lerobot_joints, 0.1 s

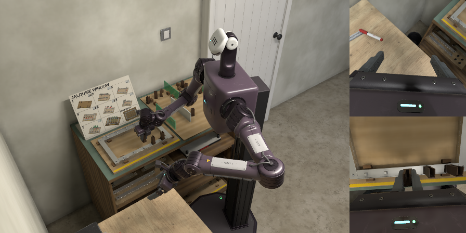R joints 10 26 -36 107 44 -108 61, 448 -224 114, 10 -24 -96, -94 -35 0, 15. L joints 117 92 -127 128 -42 -9 90, 474 275 265, 56 -32 -77, -50 -87 0, 110. Torso joints 889. Base. Camera 599 1207 1425, -18 -76 -63, -97 25 -2
{"right_j1.pos": 9.7, "right_j2.pos": 26.4, "right_j3.pos": -36.3, "right_j4.pos": 107.2, "right_j5.pos": 44.1, "right_j6.pos": -107.6, "right_j7.pos": 61.3, "right_grip.pos": 14, "left_j1.pos": 117.4, "left_j2.pos": 92.3, "left_j3.pos": -127.3, "left_j4.pos": 127.8, "left_j5.pos": -42.3, "left_j6.pos": -8.7, "left_j7.pos": 89.7, "left_grip.pos": 100, "t1.pos": 889.2, "forward.pos": 0.0, "left.pos": 0.0, "turn_left.pos": 0.0}

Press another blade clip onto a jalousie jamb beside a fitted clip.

{"right_j1.pos": 11.3, "right_j2.pos": 25.2, "right_j3.pos": -36.9, "right_j4.pos": 105.7, "right_j5.pos": 43.6, "right_j6.pos": -108.3, "right_j7.pos": 62.1, "right_grip.pos": 0, "left_j1.pos": 117.4, "left_j2.pos": 92.4, "left_j3.pos": -127.2, "left_j4.pos": 128.0, "left_j5.pos": -42.4, "left_j6.pos": -8.8, "left_j7.pos": 89.7, "left_grip.pos": 100, "t1.pos": 889.3, "forward.pos": 0.0, "left.pos": 0.1, "turn_left.pos": 0.0}
